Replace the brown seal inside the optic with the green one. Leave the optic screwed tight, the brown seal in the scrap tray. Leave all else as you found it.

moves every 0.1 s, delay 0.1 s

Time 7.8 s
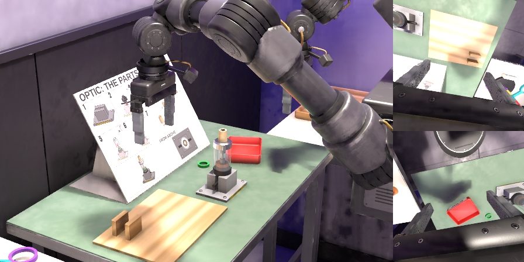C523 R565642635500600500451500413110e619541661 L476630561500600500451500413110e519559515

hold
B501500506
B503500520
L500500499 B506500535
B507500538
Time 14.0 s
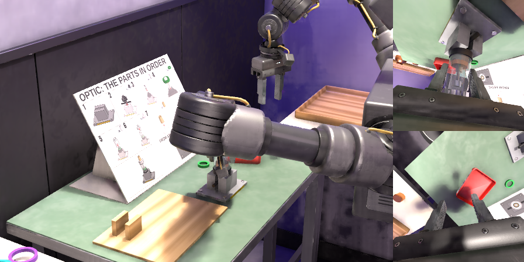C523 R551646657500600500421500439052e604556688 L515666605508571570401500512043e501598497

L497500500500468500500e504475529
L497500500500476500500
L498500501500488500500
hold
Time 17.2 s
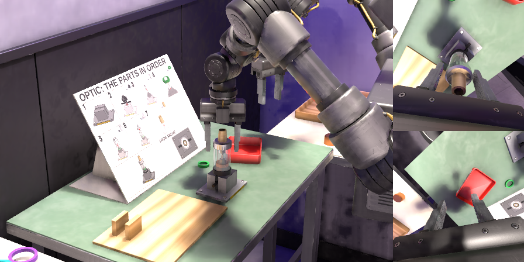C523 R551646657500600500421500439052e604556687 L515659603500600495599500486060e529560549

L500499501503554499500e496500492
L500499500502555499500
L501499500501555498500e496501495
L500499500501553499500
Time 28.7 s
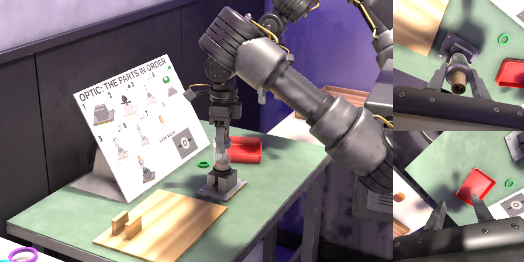C523 R551646657500600500421500439052e604556687 L515658603500600500513500599046e515573542

L500500500500440500500
L500500500500440500500e500500500
L499500500500441500500e501498500
L499500500500441500500
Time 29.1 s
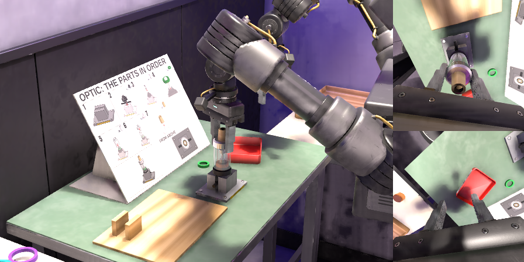C523 R551646657500600500421500439052e604556687 L515658603500600500435500576046e515573542

L500500500500440500500e500499500
L500500500500440500500e501498499
L500500499500441500500
L500500499500440500500e501499499
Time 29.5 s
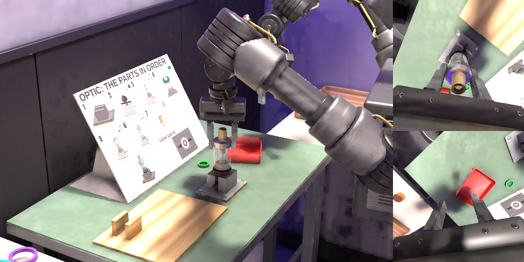C523 R551646657500600500421500439052e604556688 L515658603500600500400500503046e515573542

L499500500500440500500
L500496500500453500500
L500488500500476500500
L500479499500492500500
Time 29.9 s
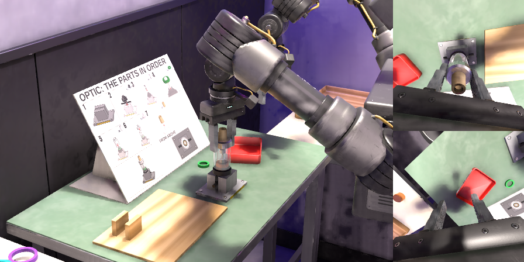C523 R551646657500600500421500439052e604556688 L515658603500600500427500432046e514574542

L500470500e515479497
L501467500e522472497
L501468500e522473498
L501476500
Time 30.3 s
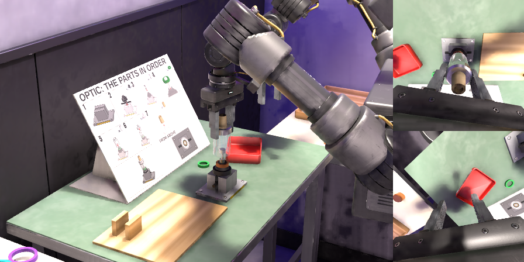C523 R551646657500600500421500439052e604556687 L515647603500600500432500427046e520567540

L500488500
hold
hold
hold
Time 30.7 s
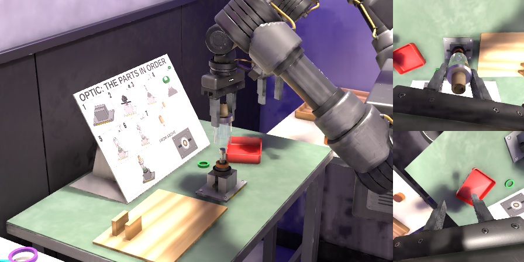C523 R551646657500600500421500439052e604556687 L515641603500600500432500427046e523562540

hold
R493502488 L499499484
R484504475 L496499466
R476505463 L494500451
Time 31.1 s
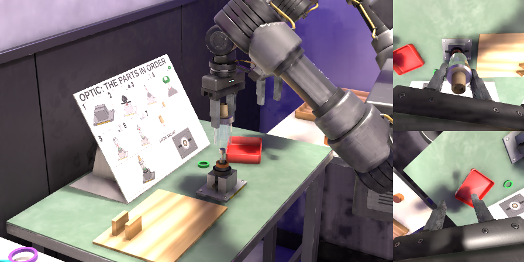C523 R549647654500600500420500439052e603556687 L515641600500600500432500427046e523562538

R472505456 L493500444e494498449
R471507454 L494499443e497498446
R471507455 L495499444e504495446
R471507455 L495499444e510494447
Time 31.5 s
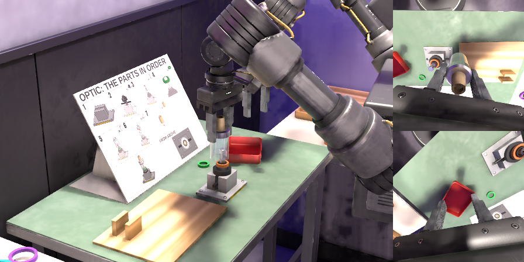C523 R538649637501600501421501439052e589557675 L512641577500600501432501427046e520562517

R470507454 L495499444e511498448
R470507453 L495499446e509503451
R470507454 L495500450e508506456
R473507459 L496500459
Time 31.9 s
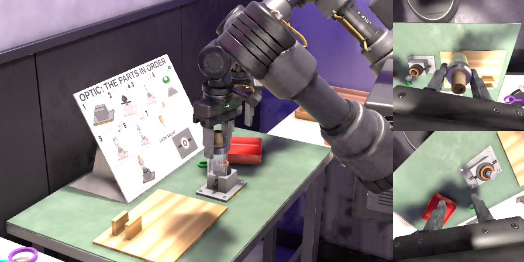C523 R526652618501600500421501439052e576561658 L510641555500600501432501427046e523561496

R477506465 L497499469
R482504473 L499499483
R486504479
R492502488
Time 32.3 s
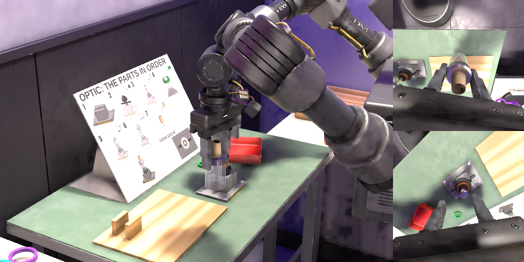C523 R517654605501600500421501439052e568566643 L509641544500600501432501427046e525564484

R497501496
hold
hold
hold
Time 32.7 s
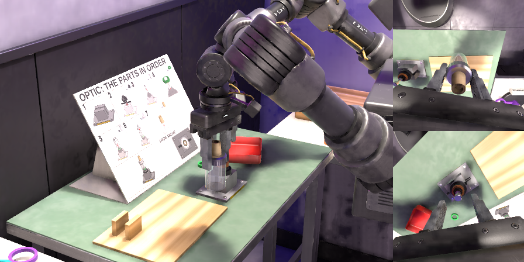C523 R515655603500600500421500439052e567567639 L509641544500600500432500427046e525564484

hold
R500510500
R500520501
R500527501
R500527500
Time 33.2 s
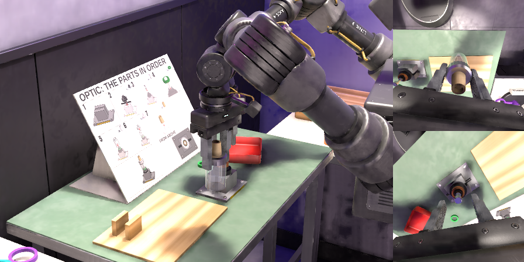C523 R515658603500600500421500439052e565569640 L509641544500600500432500427046e525564484

R501524499
R501518500
R500511500
hold
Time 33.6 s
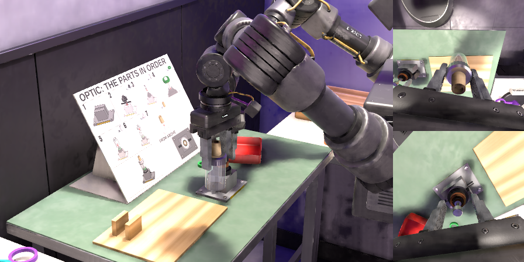C523 R515668603500600500421500439052e562574641 L509641544500600500432500427046e525564484

hold
hold
R501499500500500500475
hold
L500499500
